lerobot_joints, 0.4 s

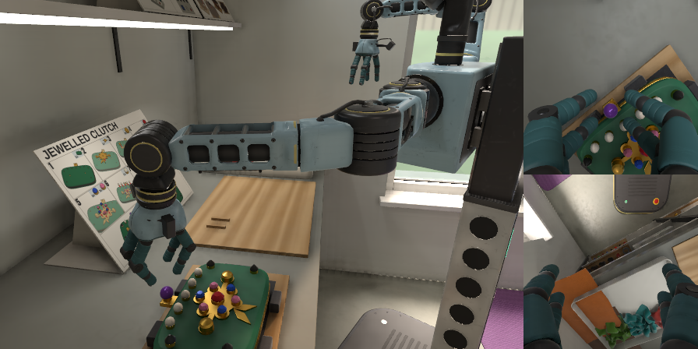R joints -1 141 24 114 -36 85 123, 365 -247 327, 0 0 -100, 0 100 0, 112, tips 19 -66 131, 19 66 131, -19 66 131, -19 -66 131. L joints 88 104 -91 69 -83 82 -138, 294 702 104, 14 -3 -99, -22 -98 0, 30, tips 19 23 131, 19 -23 131, -19 -23 131, -19 23 131. Torso joints 625. Base. Camera -167 1001 476, 58 -73 -36, -78 -62 0
{"right_j1.pos": -0.7, "right_j2.pos": 140.9, "right_j3.pos": 23.6, "right_j4.pos": 113.8, "right_j5.pos": -35.7, "right_j6.pos": 84.6, "right_j7.pos": 122.8, "right_grip.pos": 100, "right_thumb_x.pos": 18.6, "right_thumb_y.pos": -65.8, "right_thumb_z.pos": 131.2, "right_index_x.pos": 18.6, "right_index_y.pos": 65.7, "right_index_z.pos": 131.2, "right_middle_x.pos": -18.6, "right_middle_y.pos": 65.7, "right_middle_z.pos": 131.2, "right_ring_x.pos": -18.6, "right_ring_y.pos": -65.7, "right_ring_z.pos": 131.2, "left_j1.pos": 88.3, "left_j2.pos": 104.2, "left_j3.pos": -90.8, "left_j4.pos": 69.1, "left_j5.pos": -82.9, "left_j6.pos": 82.3, "left_j7.pos": -138.3, "left_grip.pos": 26, "left_thumb_x.pos": 18.6, "left_thumb_y.pos": 22.7, "left_thumb_z.pos": 130.6, "left_index_x.pos": 18.6, "left_index_y.pos": -23.1, "left_index_z.pos": 131.0, "left_middle_x.pos": -18.6, "left_middle_y.pos": -23.1, "left_middle_z.pos": 130.9, "left_ring_x.pos": -18.6, "left_ring_y.pos": 23.0, "left_ring_z.pos": 131.4, "t1.pos": 625.3, "forward.pos": 0.0, "left.pos": 0.0, "turn_left.pos": 0.0}

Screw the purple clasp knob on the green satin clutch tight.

{"right_j1.pos": -0.6, "right_j2.pos": 140.8, "right_j3.pos": 23.5, "right_j4.pos": 113.9, "right_j5.pos": -35.8, "right_j6.pos": 84.7, "right_j7.pos": 122.8, "right_grip.pos": 100, "right_thumb_x.pos": 18.6, "right_thumb_y.pos": -65.8, "right_thumb_z.pos": 131.2, "right_index_x.pos": 18.6, "right_index_y.pos": 65.7, "right_index_z.pos": 131.2, "right_middle_x.pos": -18.6, "right_middle_y.pos": 65.7, "right_middle_z.pos": 131.2, "right_ring_x.pos": -18.6, "right_ring_y.pos": -65.7, "right_ring_z.pos": 131.2, "left_j1.pos": 89.0, "left_j2.pos": 108.7, "left_j3.pos": -86.8, "left_j4.pos": 74.3, "left_j5.pos": -83.9, "left_j6.pos": 84.8, "left_j7.pos": -132.8, "left_grip.pos": 62, "left_thumb_x.pos": 18.5, "left_thumb_y.pos": 47.4, "left_thumb_z.pos": 130.7, "left_index_x.pos": 18.6, "left_index_y.pos": -47.1, "left_index_z.pos": 131.1, "left_middle_x.pos": -18.6, "left_middle_y.pos": -47.1, "left_middle_z.pos": 130.9, "left_ring_x.pos": -18.6, "left_ring_y.pos": 46.9, "left_ring_z.pos": 130.8, "t1.pos": 625.3, "forward.pos": -0.1, "left.pos": 0.1, "turn_left.pos": 0.0}
